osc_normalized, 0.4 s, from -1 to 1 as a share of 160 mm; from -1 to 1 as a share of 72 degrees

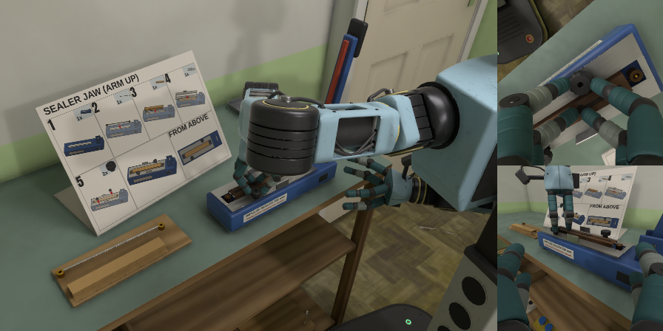R 205 196 93, 56 83 -2, 83 -56 1, 112, tips 19 -66 131, 19 66 131, -19 66 131, -19 -66 131. L 281 400 86, -1 0 -100, 37 93 0, 19, tips 18 18 131, 19 -17 131, -19 -9 128, -19 9 128. Base. Camera -430 750 757, 71 -33 -62, -39 -92 4

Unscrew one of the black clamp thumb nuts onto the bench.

[0.000, 0.000, 0.000, 0.000, 0.000, 0.000, -1.00, 0.000, 0.000, 0.000, 0.000, 0.000, 0.000, 0.000, 0.000, 0.000, 0.000, 0.000, 0.000, 0.003, 0.055, 0.012, 0.003, 0.001, 0.403, 0.92, -0.001, -0.009, -0.002, 0.000, 0.011, -0.001, 0.000, 0.016, -0.003, 0.000, -0.016, -0.002, 0.000, 0.000, 0.000]
